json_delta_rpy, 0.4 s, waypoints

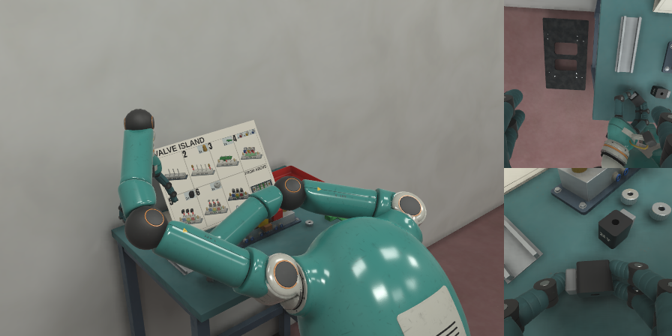R 388 199 28, 52 -47 -71, -70 -71 -4, 39, tips 0 -28 145, 12 28 146, -12 29 146. L 470 346 261, 0 0 -100, 0 -100 0, 126, tips 0 75 145, 12 -74 147, -12 -74 147. Base. Camera -750 920 1007, 72 -54 -44, -61 -79 -3

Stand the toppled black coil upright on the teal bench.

{"right": {"position": {"x": 0.1, "y": 0.1, "z": 24.5}, "rotation": {"roll": 14.9, "pitch": -9.5, "yaw": -19.1}, "grip": 0.19, "thumb": {"thumb_x": 0.0, "thumb_y": 18.6, "thumb_z": -5.8}, "index": {"index_x": 0.0, "index_y": -15.2, "index_z": -3.9}, "middle": {"middle_x": 0.0, "middle_y": -14.9, "middle_z": -3.8}}, "left": {"position": {"x": -0.1, "y": -0.1, "z": 0.1}}, "base": {"forward": 0.1, "left": 0.0, "turn_left": 0.0}}
